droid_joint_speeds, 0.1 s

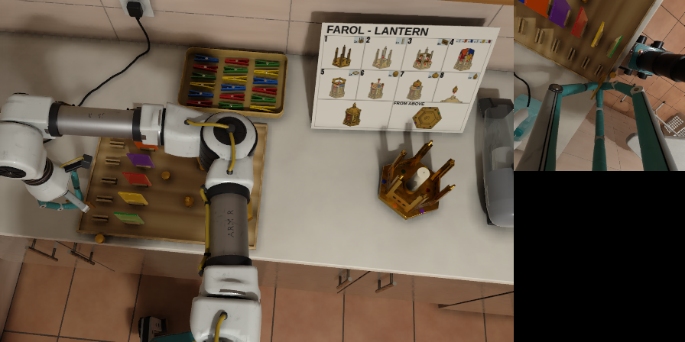R joints 82 14 -80 95 -98 99 95, 428 90 1059, 0 0 -100, -97 26 0, 0, tips 0 -9 198, 4 3 199, -5 3 198. Torso joints 461. Base. Camera 63 -264 2041, 36 -6 -93, -16 -99 0

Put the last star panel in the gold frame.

[-0.01, 0.19, 0.04, 0.15, 0.04, 0.01, 0.05, 0.97, 0.000, 0.000, 0.000, 0.000, 0.000, 0.000, 0.000, 0.000, 0.000, 0.000, 0.000, 0.000, 0.00]
